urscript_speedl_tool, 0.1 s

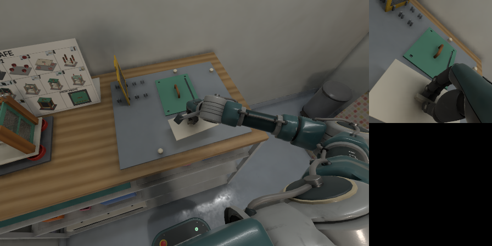R 34 605 404, 0 100 0, -34 0 94, 2, tips 15 38 124, 24 55 126, 7 56 125, -10 42 56, -22 42 51. Base. Head -21 57. Camera 705, 0 84 54, 100 0 0

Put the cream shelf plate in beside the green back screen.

speedl(in_tool([0.067, 0.048, -0.154, -0.01, 0.01, 0.09]), a=5)
rq_move(255)
set_thumb([0.000, 0.000, 0.000])
set_index([0.000, 0.000, 0.000])
set_middle([0.000, 0.000, 0.000])
set_ring([0.000, 0.000, 0.000])
set_little([0.000, 0.000, 0.000])
set_base([0.000, 0.000, 0.00])
set_head([0.00, 0.00])
